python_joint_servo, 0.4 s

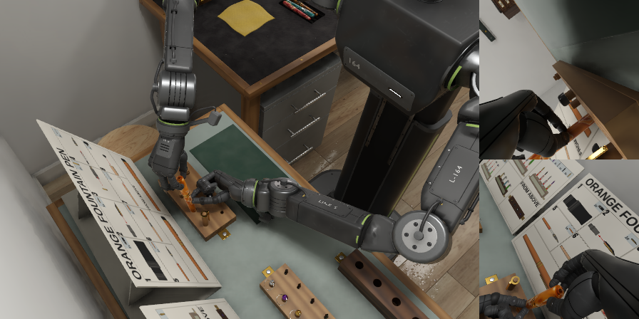R joints 106 38 -117 94 88 -41 36, 577 -114 154, -13 6 -99, 90 44 -9, 10, tips 12 28 103, 20 50 105, 4 50 104, -8 34 51, -17 33 46. L joints 56 21 -95 90 -53 -24 30, 556 -103 68, 96 -25 -14, 26 97 0, 0, tips 13 -35 103, 14 -47 105, 6 -37 58, -9 -35 51, -18 -33 46. Torso joints 746. Base. Camera 791 344 917, -37 -45 -81, -78 63 0
right.servo_j([1.841, 0.658, -2.049, 1.643, 1.541, -0.722, 0.621])
right.gripper.move(0.010)
right.move_thumb(0.012, 0.028, 0.103)
right.move_index(0.020, 0.050, 0.105)
right.move_middle(0.004, 0.050, 0.104)
right.move_ring(-0.008, 0.034, 0.051)
right.move_little(-0.017, 0.033, 0.046)
left.servo_j([0.986, 0.373, -1.656, 1.569, -0.934, -0.418, 0.532])
left.gripper.move(0.000)
left.move_thumb(0.013, -0.035, 0.103)
left.move_index(0.014, -0.047, 0.105)
left.move_middle(0.006, -0.037, 0.058)
left.move_ring(-0.009, -0.035, 0.051)
left.move_little(-0.018, -0.033, 0.046)
torso.move(0.746)
base.move(0.000, 0.000, 0.000)

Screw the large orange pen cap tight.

right.servo_j([1.925, 0.377, -2.151, 1.587, 1.384, -1.233, 1.832])
right.gripper.move(0.000)
right.move_thumb(0.014, 0.039, 0.100)
right.move_index(0.019, 0.044, 0.102)
right.move_middle(0.004, 0.045, 0.102)
right.move_ring(-0.009, 0.034, 0.049)
right.move_little(-0.017, 0.033, 0.044)
left.servo_j([0.985, 0.367, -1.648, 1.550, -0.942, -0.408, 0.542])
left.move_thumb(0.015, -0.039, 0.102)
left.move_index(0.015, -0.041, 0.103)
left.move_middle(0.006, -0.036, 0.058)
left.move_little(-0.017, -0.034, 0.047)
torso.move(0.747)
